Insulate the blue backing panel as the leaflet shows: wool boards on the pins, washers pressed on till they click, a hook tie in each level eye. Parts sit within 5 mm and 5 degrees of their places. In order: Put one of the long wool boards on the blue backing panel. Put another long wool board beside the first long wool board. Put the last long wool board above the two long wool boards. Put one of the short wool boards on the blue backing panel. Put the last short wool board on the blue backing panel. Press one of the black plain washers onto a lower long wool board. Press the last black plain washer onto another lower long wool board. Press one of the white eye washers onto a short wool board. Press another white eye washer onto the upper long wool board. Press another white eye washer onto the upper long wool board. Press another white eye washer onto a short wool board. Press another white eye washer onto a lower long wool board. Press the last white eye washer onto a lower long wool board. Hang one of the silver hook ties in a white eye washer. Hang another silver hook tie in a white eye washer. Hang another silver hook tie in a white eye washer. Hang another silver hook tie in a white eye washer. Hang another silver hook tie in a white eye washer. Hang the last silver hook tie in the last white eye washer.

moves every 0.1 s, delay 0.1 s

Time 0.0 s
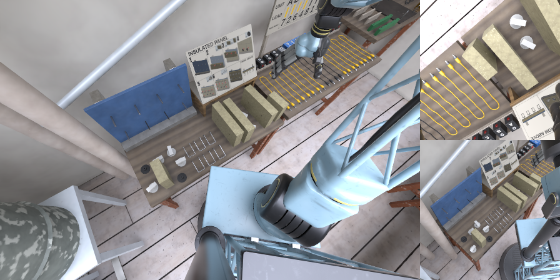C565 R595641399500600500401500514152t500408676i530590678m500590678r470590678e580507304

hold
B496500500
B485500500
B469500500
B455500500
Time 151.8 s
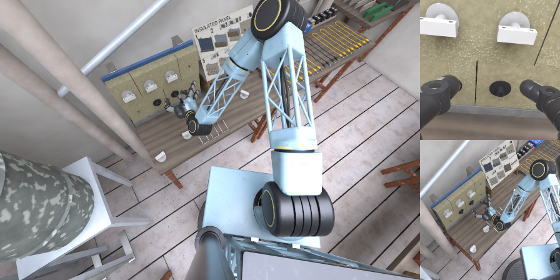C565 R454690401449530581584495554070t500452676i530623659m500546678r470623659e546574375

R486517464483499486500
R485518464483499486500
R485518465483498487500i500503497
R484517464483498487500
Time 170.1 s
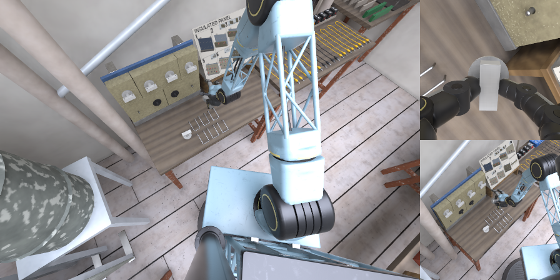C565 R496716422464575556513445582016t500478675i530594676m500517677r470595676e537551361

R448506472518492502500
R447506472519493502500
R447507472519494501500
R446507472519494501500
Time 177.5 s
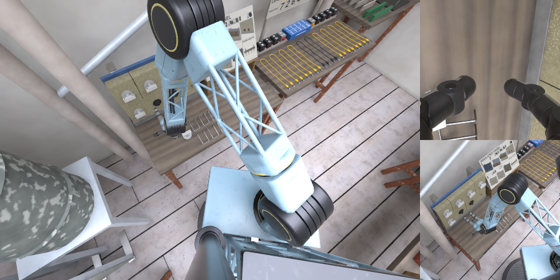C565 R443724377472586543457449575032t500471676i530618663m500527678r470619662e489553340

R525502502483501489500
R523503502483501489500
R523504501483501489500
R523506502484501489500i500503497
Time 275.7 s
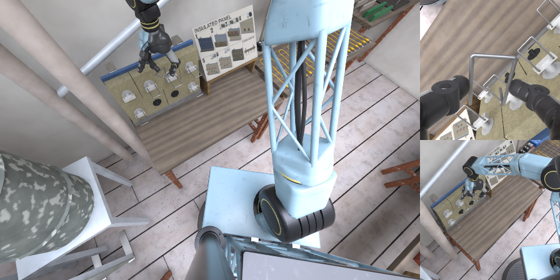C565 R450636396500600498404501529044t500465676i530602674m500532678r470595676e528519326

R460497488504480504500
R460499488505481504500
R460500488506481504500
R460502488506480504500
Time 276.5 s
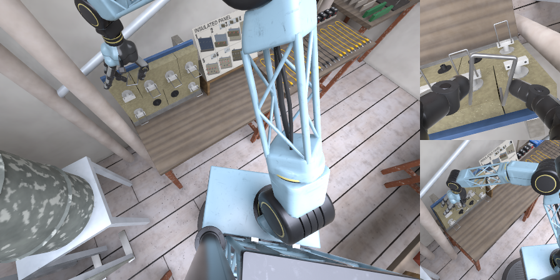C565 R417638387489599509404492473044t500465676i530602674m500532678r470595676e518524327

R470526495507481502500
R475532497507481502500
R481537499507482502500
R487541502505487502500
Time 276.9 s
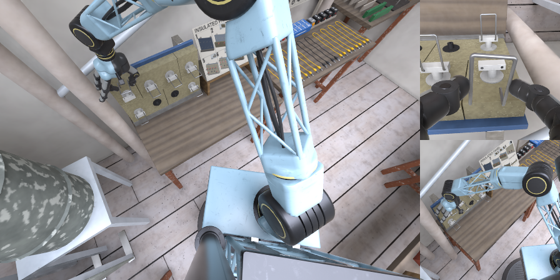C565 R405649386484598514415494448044t500465676i530602674m500532678r470595676e511529331

R491543503503493501500
R496536503
R499525503
R501511501
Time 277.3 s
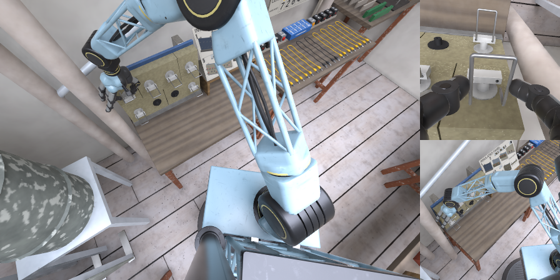C565 R401665387482597516420495440044t500465676i530602674m500532678r470595676e505537336

R501503500
hold
hold
R499502503498500500500
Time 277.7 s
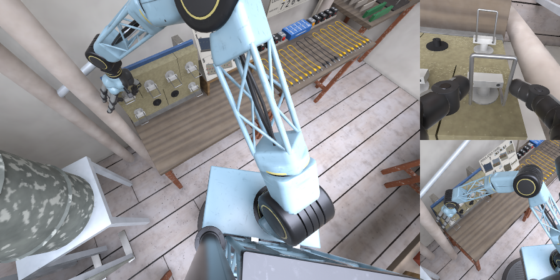C565 R401666387481597516420495440044t500465676i530602674m500532678r470595676e504538337

R498504505497500499500
R498506506496500499500
R498506504497500499500
R500506502498500499500
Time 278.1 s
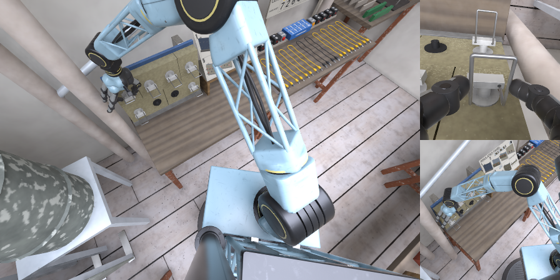C565 R400668388482598512420493440044t500465676i530602674m500532678r470595676e504541339

R500507501
R500507500
R500506500
R501504500
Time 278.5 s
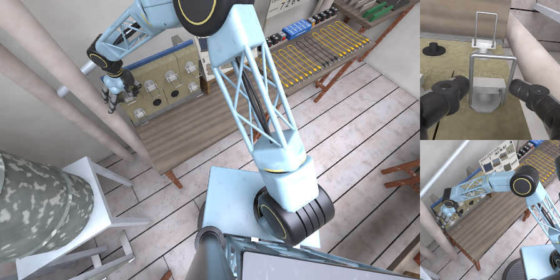C565 R400671389483598511420493440044t500465676i530602674m500532678r470595676e503543341

hold
hold
hold
hold
hold
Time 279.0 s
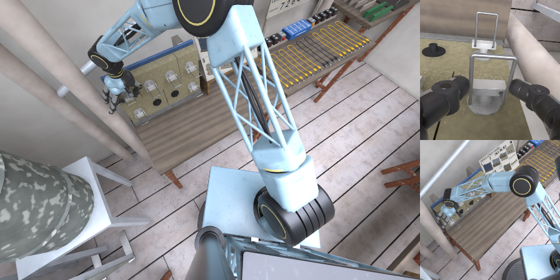C565 R400672389483598511420493440044t500465676i530602674m500532678r470595676e502544342

R500502499
R501506499
R501509499499500500500
R500509500499500499500
R500507500499500499500
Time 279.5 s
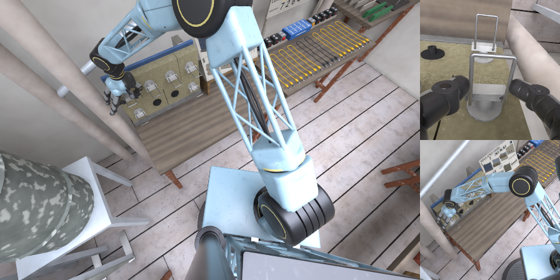C565 R401674389483598510420493441044t500465676i530602674m500532678r470595676e502545342

R500507500499500499500t500506499i500505497m500490498r500499500
Rt500502499i500502499m500497499r500499500
Rt500499500i500501500m500501500r500501500
Rr500501500
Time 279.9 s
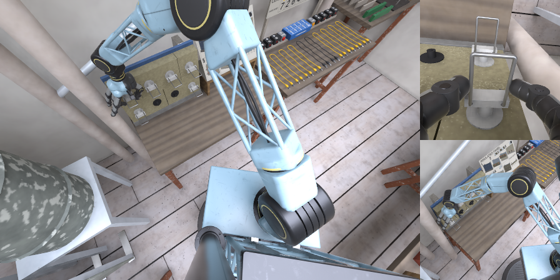C565 R400677389485598509420493441045t500464676i530603674m500533678r470594676e501547343

Rt500499500
Rt500499500i500499501m500501500
Rt500497500i500503498m500503500r500505497
Rt500495500i500504498m500505500
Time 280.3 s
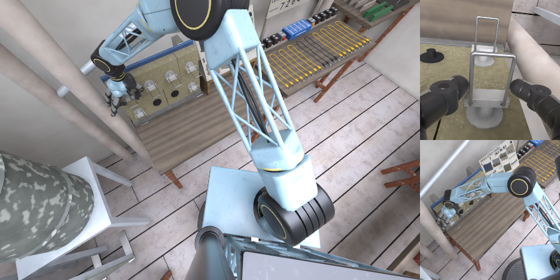C565 R400677389485598509420493441048t500463676i530603674m500534678r470596676e501547343

Rt500496500i500507496m500504500r500509495
Rt500498500i500508495r500516491
Ri500511492r500518488
Ri500515488r500516489
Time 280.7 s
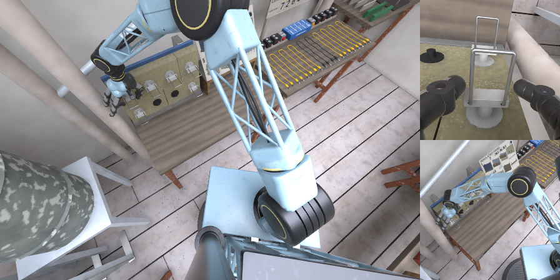C565 R400677389485598509420493441056t500460676i530608670m500538678r470609669e501547343

Rr500511491
Ri500511491r500507494
Rr500504497
Ri500507494
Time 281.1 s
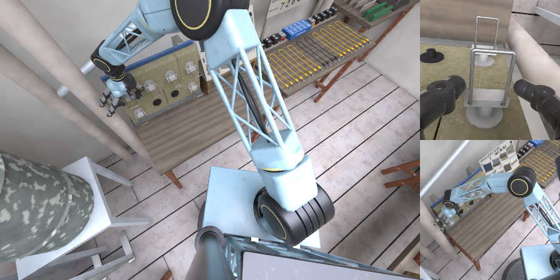C565 R400677389485598509420493441056t500460676i530618663m500538678r470623658e501547344

R503496495r500501499
R508489488i500505496
R513480480t500496500m500504500
R518473474t500493500m500507500
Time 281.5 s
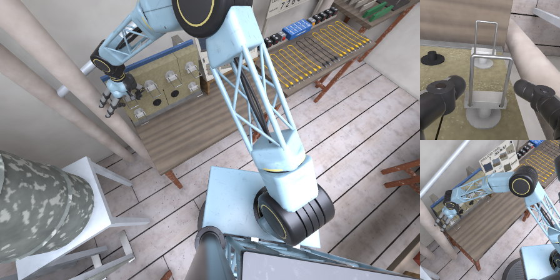C565 R402674386485598510420493441056t500460676i530623658m500539678r470624657e502545342

R521470469t500490500m500510500
R522468467t500488500m500511500
R523467465t500488500m500511500
R523467465
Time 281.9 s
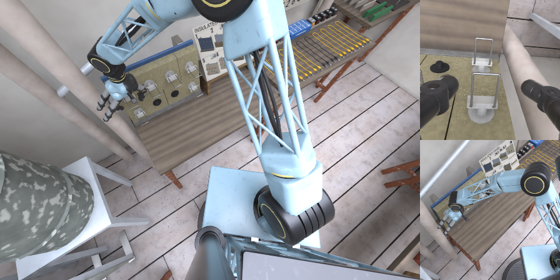C565 R410662373484598510420493441077t500449676i530625657m500549678r470624657e510531333

R521470469
R516476476
R510485485
R504494494
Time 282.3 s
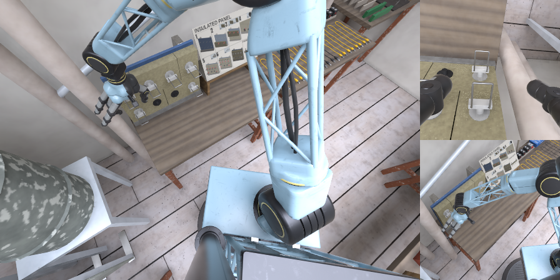C565 R418651362484598510420493440088t500443676i530625657m500555678r470624657e518520322

hold
R500500500
hold
hold
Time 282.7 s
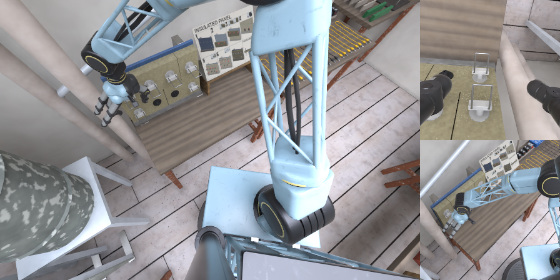C565 R419650361485598510420493441089t500443676i530625657m500555678r470624657e520519321

hold
hold
hold
hold
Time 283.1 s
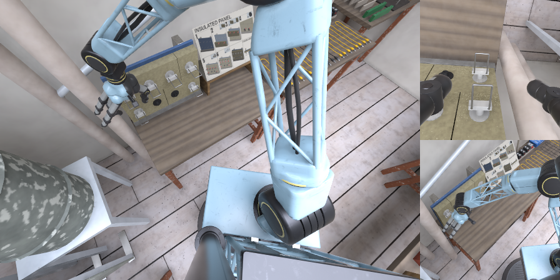C565 R419650361485598509420493441089t500443676i530625657m500555678r470624657e520519321

hold
hold
hold
hold
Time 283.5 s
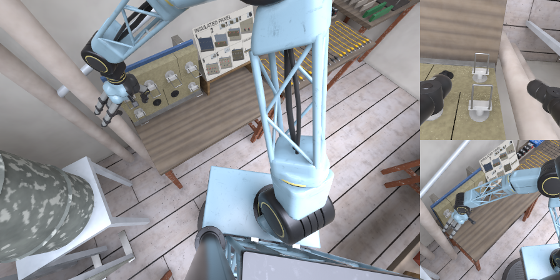C565 R419650361485598509420493441089t500443676i530625657m500555678r470624657e520519321

done
